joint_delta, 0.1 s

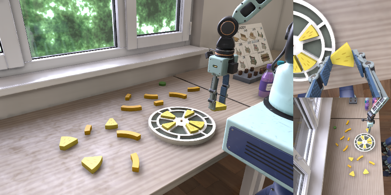R joints -105 -48 -123 130 -69 42 29, 354 -160 84, 0 -1 -100, 6 -100 1, 53. Torso joints 352. Base. Camera -126 521 466, 74 -53 -42, -58 -81 0

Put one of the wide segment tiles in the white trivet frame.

R452510489506507483634493 B500500500
